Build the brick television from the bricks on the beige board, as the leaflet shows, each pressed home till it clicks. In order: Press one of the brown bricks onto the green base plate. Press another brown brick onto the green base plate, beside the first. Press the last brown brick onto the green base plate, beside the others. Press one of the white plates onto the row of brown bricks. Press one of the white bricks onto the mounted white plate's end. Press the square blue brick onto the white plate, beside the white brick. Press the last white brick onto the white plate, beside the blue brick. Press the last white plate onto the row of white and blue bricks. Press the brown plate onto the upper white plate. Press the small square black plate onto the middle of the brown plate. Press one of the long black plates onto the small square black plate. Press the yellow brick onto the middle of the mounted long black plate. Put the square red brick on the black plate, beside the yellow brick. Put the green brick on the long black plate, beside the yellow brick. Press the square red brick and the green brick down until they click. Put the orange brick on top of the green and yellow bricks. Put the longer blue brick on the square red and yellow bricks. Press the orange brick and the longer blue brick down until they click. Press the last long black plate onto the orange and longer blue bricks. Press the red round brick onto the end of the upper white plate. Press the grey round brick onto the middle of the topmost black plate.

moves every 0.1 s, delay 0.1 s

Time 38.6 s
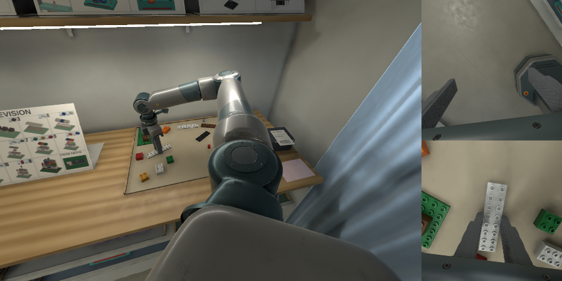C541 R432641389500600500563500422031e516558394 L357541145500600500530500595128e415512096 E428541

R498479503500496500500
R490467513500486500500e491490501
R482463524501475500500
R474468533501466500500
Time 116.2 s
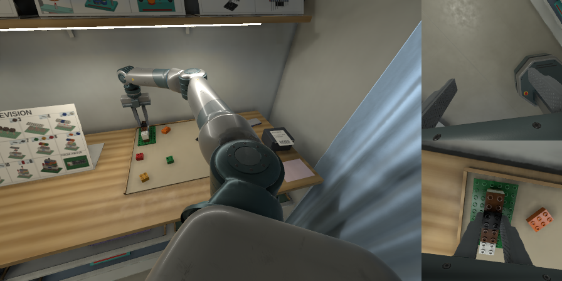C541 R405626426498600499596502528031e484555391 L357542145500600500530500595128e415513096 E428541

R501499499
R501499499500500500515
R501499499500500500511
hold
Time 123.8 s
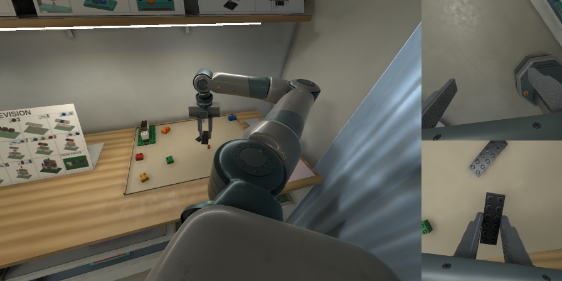C541 R490618392500600499600500496031e575559374 L357541145500600500530500595128e414513096 E428541

R432488527501492501500
R432490527501492501500
R431491527501492501500
R431493527501492501500
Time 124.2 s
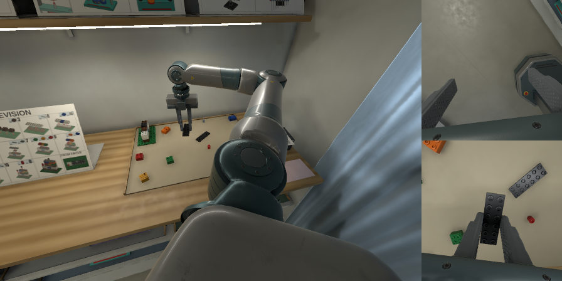C541 R466615401500600499600500506031e552555387 L357541145500600500530500595128e415513096 E428541

R431494527501492501500
R431495527501493501500
R432497527501493501500
R432500527501492501500e426493503
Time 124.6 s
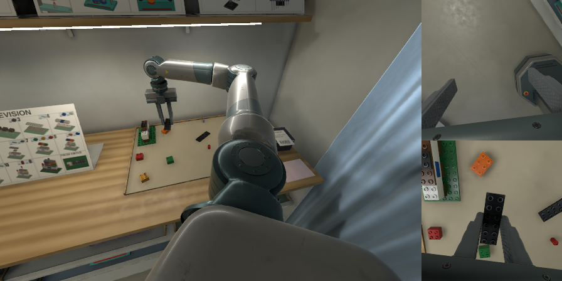C541 R442613411500600498599500515031e527553393 L357541145500600500530500595128e415513095 E428541

R432503528502492501500e424492499
R433505528502492501500
R441509524502493501500
R453512520502495501500
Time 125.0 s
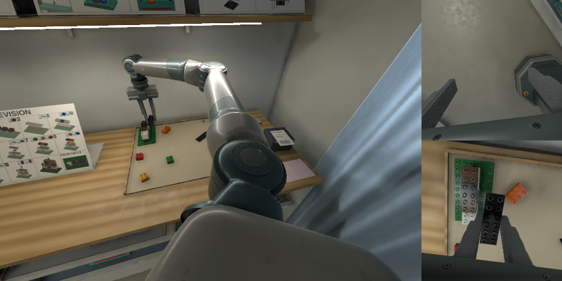C541 R418614420500600498597500524031e501550393 L357541145500600500530500595128e415513095 E428541

R468514514502496501500
R481513510
R491511505
R497508503
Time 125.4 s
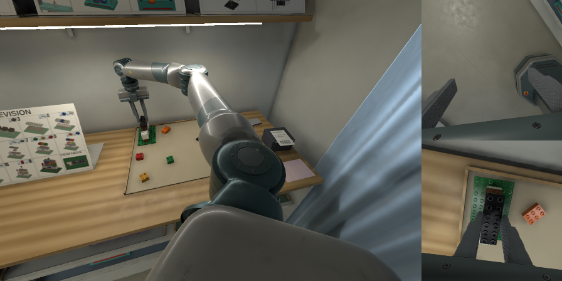C541 R406620425500600499596500529031e484552390 L358541145500600500530500595128e415513095 E428541

hold
hold
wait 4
R502499499
hold
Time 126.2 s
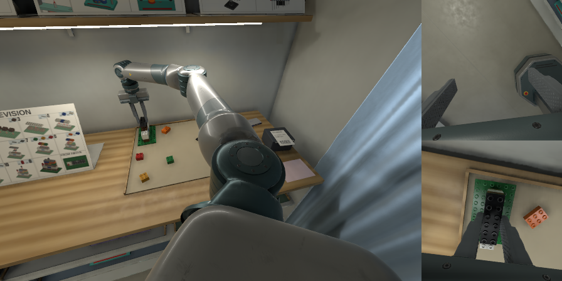C541 R406621425500600500596500529031e484552390 L358541145500600500530500595128e415513095 E428541

hold
hold
hold
R500502499
R500504498
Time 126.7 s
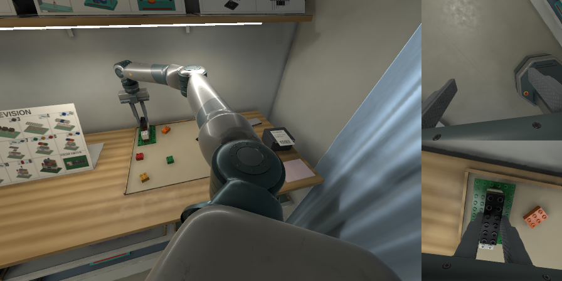C541 R406621425500600500596500529031e484552390 L358541145500600500530500595128e415513095 E428541

R501505498
R501504499
R501503499
R501504499
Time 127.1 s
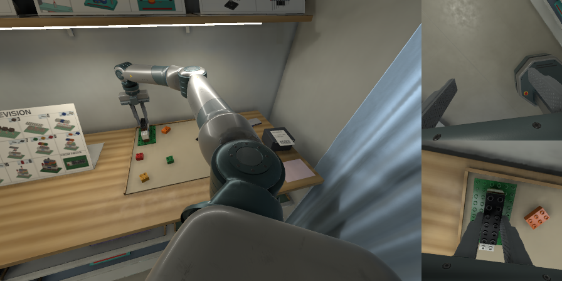C541 R406623425500600500596500529031e484553390 L358541145500600500530500595128e415513095 E428541

R502507500
R503510500500500499500
R503510500
hold
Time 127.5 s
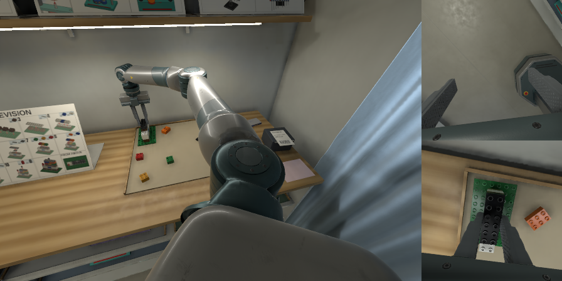C541 R406624425500600500596500529031e484554390 L357541145500600500530500595128e415513096 E428541

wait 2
R502503499
R501500499500500500500
R501499499
R501499499500500500514
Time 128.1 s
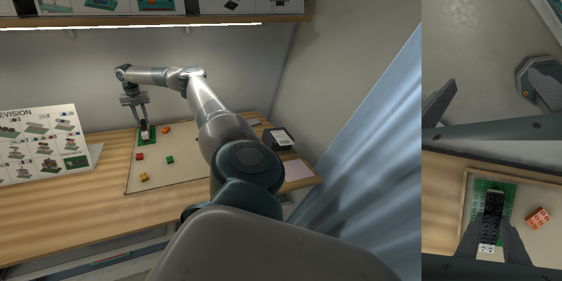C541 R406624425500600500596500529031e484554390 L357541145500600500530500595128e415513096 E428541

R501499499500500500511
hold
hold
R501496499
R502488496500499500500
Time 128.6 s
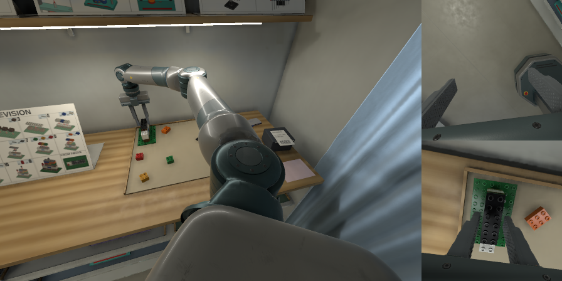C541 R406624425500600500596500529042e484554390 L358541145500600500530500595128e415513095 E428541

R503479490
R509477471500496500500
R515481451500494500505
R520489435500492500500
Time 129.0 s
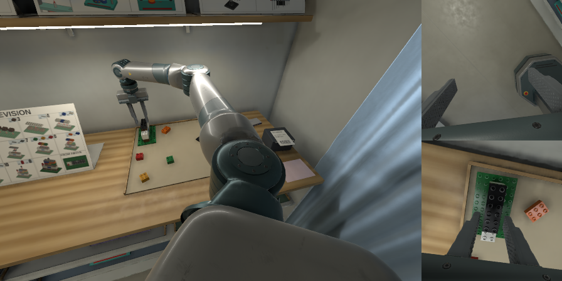C541 R408617417500600500595500532044e490551391 L358541145500600500530500595128e415513095 E428541

R521496429499491500500
R521503428499491499500
R521508428499491499500e517500502
R521511428499491499500
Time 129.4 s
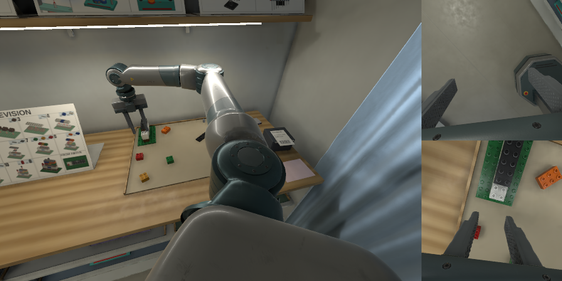C541 R414617396500600501591500541047e498552393 L357541145500600500530500595128e415513095 E428541

R521513428498491500500
R521515429498491500500
R521517430498491499500
R520522431499491499500
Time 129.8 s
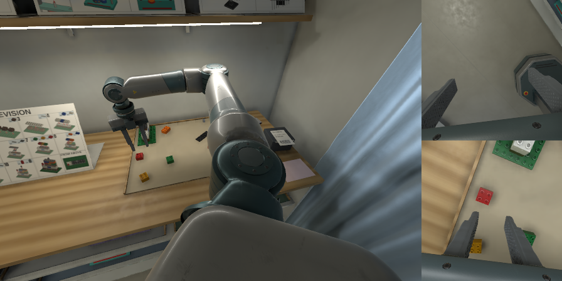C541 R422622368500600501586500552047e503552394 L357541145500600500530500595128e415512096 E428541

R519525434499491499500
R515527448499493500500
R511525464498495500500
R506517481
